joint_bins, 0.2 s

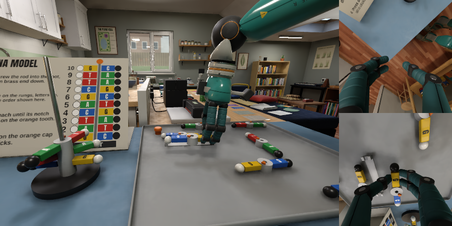R joints 105 80 -100 109 -80 60 71, 474 -267 63, 6 12 -99, -92 40 0, 11, tips 0 -14 145, 12 13 147, -12 14 146. L joints 109 85 -66 97 -72 106 -115, 464 332 291, 0 1 -100, -91 -42 0, 30, tips 0 24 145, 12 -23 147, -12 -23 147. Torso joints 447. Base. Head -24 15. Camera 191 -38 217, 88 -39 -26, -40 -91 0

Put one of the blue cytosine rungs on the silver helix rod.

148 127 136 136 137 146 163 0 128 128 128 128 128 128 128 128 128 128 128 128 128 128 128 128 60 128 128 128 128 128 128 128 128 128 128 128 128 128 128 128
